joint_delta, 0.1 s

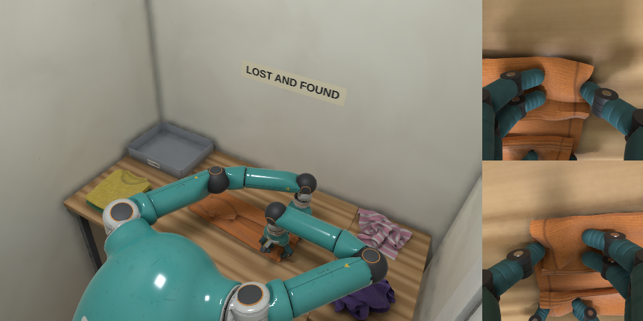R joints 116 67 -76 131 85 -85 1, 433 -121 821, 19 0 -98, 0 100 0, 34, tips 0 -26 145, 12 26 146, -12 26 146. L joints 125 12 -74 49 -87 93 -26, 550 -129 819, -5 1 -100, 0 -100 -1, 33, tips 0 26 145, 12 -25 146, -12 -24 146. Torso joints 332. Base. Camera -328 -466 1885, 65 44 -63, 58 -81 4

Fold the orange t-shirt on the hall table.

R500492497497496497505466t500525489i500479493m500480494 L494506500509500496501488t500490497i500507499m500508498 B500500500
